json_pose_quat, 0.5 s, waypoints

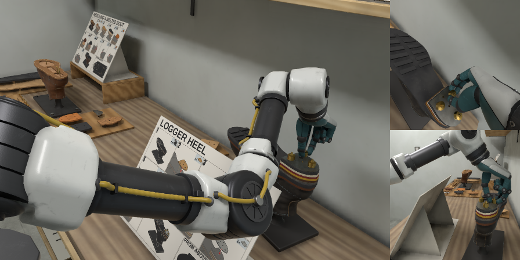R 513 -632 238, -1 0 -100, 84 -54 -1, 10, tips 16 34 124, 24 59 125, 6 59 125, -10 40 58, -21 41 53. Base. Camera -267 -396 658, 90 4 -44, 7 -100 4
{"arm": {"position": [0.513, -0.632, 0.238], "rotation": [0.001, -0.878, -0.478, 0.005], "gripper": 0.010, "thumb": [0.016, 0.034, 0.124], "index": [0.024, 0.059, 0.125], "middle": [0.006, 0.059, 0.125], "ring": [-0.010, 0.040, 0.058], "little": [-0.021, 0.041, 0.053]}, "base": [0.000, 0.000, 0.000]}

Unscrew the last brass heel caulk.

{"arm": {"position": [0.514, -0.633, 0.238], "rotation": [0.001, -0.645, -0.764, 0.000], "gripper": 0.000, "thumb": [0.016, 0.045, 0.120], "index": [0.023, 0.052, 0.123], "middle": [0.006, 0.055, 0.123], "ring": [-0.010, 0.041, 0.057], "little": [-0.021, 0.042, 0.051]}}
